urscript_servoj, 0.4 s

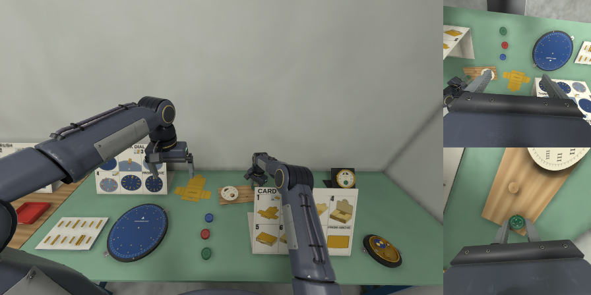R joints -3 71 -11 49 -11 61 54, 653 -198 881, 0 0 -100, 75 66 0, 34. L joints -23 12 -1 85 -18 91 24, 415 162 1243, 0 0 -100, 0 100 0, 110. Torso joints 593. Base. Camera 61 0 1621, 80 0 -60, 0 -100 0
servoj([-0.0610, 1.2340, -0.1993, 0.8480, -0.1841, 1.0722, 0.9376]) # right
rq_move(177) # right
servoj([-0.4093, 0.2162, -0.0142, 1.4816, -0.3189, 1.5816, 0.4135]) # left
rq_move(0) # left
set_torso([0.593])
set_base([0.000, 0.000, 0.0000])

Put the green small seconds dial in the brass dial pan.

servoj([-0.0629, 1.1921, -0.1676, 0.8572, -0.2171, 1.1078, 0.9531]) # right
rq_move(255) # right
set_base([0.000, 0.000, -0.0001])
